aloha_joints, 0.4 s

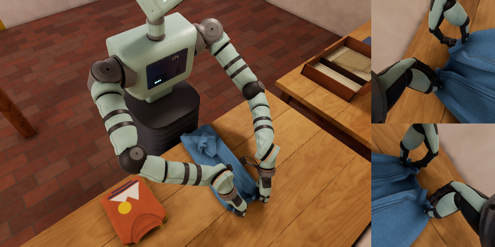R joints 78 32 -85 71 68 -56 73, 606 -61 794, -7 -2 -100, 97 24 -7, 13, tips 13 25 105, 18 50 106, 3 50 105. L joints 62 22 -48 61 65 -67 32, 623 51 794, -7 4 -100, -86 50 8, 11, tips 12 -26 105, 18 -51 106, 4 -50 105. Torso joints 233. Base. Camera 744 -400 1713, -49 38 -78, 61 79 0
[1.090, 0.377, -0.832, 1.061, 1.127, -1.170, 0.552, 0.14, 0.012, -0.026, 0.105, 0.018, -0.051, 0.106, 0.004, -0.050, 0.105, 1.368, 0.563, -1.480, 1.248, 1.178, -0.986, 1.280, 0.16, 0.013, 0.025, 0.105, 0.018, 0.050, 0.106, 0.003, 0.050, 0.105, 0.233, 0.000, 0.000, 0.000]

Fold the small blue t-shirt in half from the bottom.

[1.080, 0.375, -0.836, 1.058, 1.098, -1.137, 0.546, 0.00, 0.013, -0.028, 0.104, 0.018, -0.042, 0.106, 0.004, -0.041, 0.106, 1.358, 0.562, -1.482, 1.248, 1.149, -0.974, 1.292, 0.05, 0.012, 0.026, 0.105, 0.018, 0.042, 0.105, 0.003, 0.042, 0.105, 0.233, 0.000, 0.000, 0.001]
